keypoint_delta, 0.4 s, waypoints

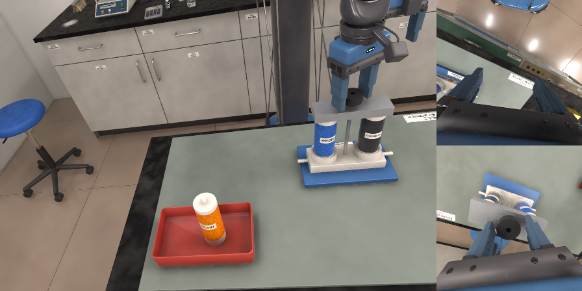R 202 389 525, 0 100 0, -89 -1 -45, 56. L 362 398 738, 0 100 0, 97 0 24, 94. Camera 594, -11 67 74, 99 17 0

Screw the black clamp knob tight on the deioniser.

R502499500476500527523499472 L500500500
